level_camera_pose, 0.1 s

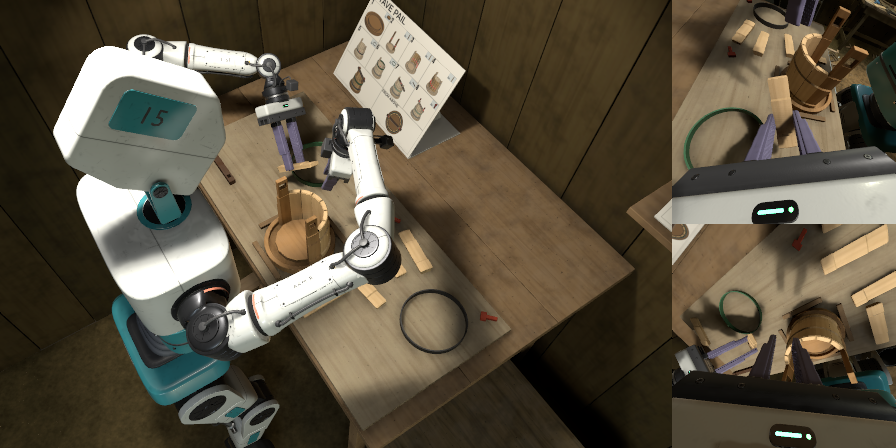R -15 1099 865, -23 95 20, -10 18 -98, 30. L -106 1190 987, 25 68 -69, -67 -39 -63, 32. Base. Camera 1299, 0 83 56, 100 0 0
R496775466477595520490518402030 L473798497525568431433461437032 B500500500

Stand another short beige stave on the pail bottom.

R498774467473593524503526403030 L480796490528560425424466445000
